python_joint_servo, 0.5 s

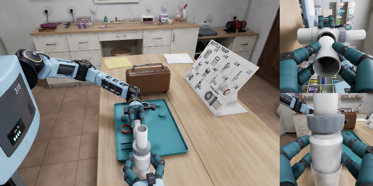R joints 40 55 -59 94 -21 58 168, 452 -81 140, -2 100 0, 100 2 -1, 46, tips 19 -32 130, 19 31 131, -19 31 131, -19 -32 131. L joints 46 51 -66 92 -19 56 -106, 458 53 138, -5 -100 1, -4 1 100, 17, tips 19 17 130, 19 -16 130, -19 -16 130, -19 17 130. Torso joints 705. Base. Camera 398 -419 608, 12 83 -55, 99 -15 -1
right.servo_j([0.698, 0.966, -1.034, 1.649, -0.362, 1.007, 2.933])
right.gripper.move(0.046)
right.move_thumb(0.019, -0.032, 0.130)
right.move_index(0.019, 0.031, 0.131)
right.move_middle(-0.019, 0.031, 0.131)
right.move_ring(-0.019, -0.032, 0.131)
left.servo_j([0.797, 0.892, -1.147, 1.604, -0.333, 0.976, -1.844])
left.gripper.move(0.017)
left.move_thumb(0.019, 0.017, 0.130)
left.move_index(0.019, -0.016, 0.130)
left.move_middle(-0.019, -0.016, 0.130)
left.move_ring(-0.019, 0.017, 0.130)
torso.move(0.705)
base.move(0.000, 0.000, 0.000)

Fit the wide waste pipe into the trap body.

right.servo_j([0.698, 0.966, -1.034, 1.650, -0.361, 1.007, 2.933])
right.gripper.move(0.032)
right.move_thumb(0.019, -0.009, 0.124)
right.move_index(0.019, -0.003, 0.117)
right.move_middle(-0.019, -0.003, 0.117)
right.move_ring(-0.019, 0.003, 0.118)
left.servo_j([0.829, 0.781, -1.175, 1.577, -0.386, 0.919, -1.808])
left.gripper.move(0.002)
left.move_thumb(0.018, 0.009, 0.128)
left.move_index(0.020, -0.003, 0.125)
left.move_middle(-0.018, -0.004, 0.125)
left.move_ring(-0.018, 0.003, 0.124)
